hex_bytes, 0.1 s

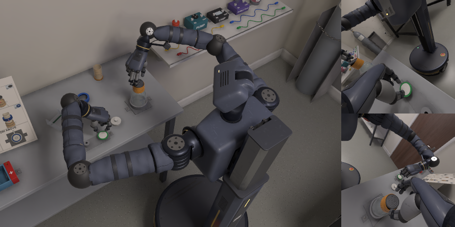R -57 1085 1043, 0 100 0, -44 0 -90, 51, tips 16 14 125, 23 80 126, 7 80 125, -10 40 66, -22 39 60. L -204 1201 836, -1 100 0, -96 -1 -27, 9, tips 15 -29 125, 15 -64 125, 7 -43 74, -10 -40 66, -21 -39 60. Base. Camera 2063, 6 78 62, 100 -8 0

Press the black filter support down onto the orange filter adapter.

8128118017FC7FC59A77C800800800800800800800800800800800800800800800800800800800800800E57800800800800800800800800800800800800800800800800800800
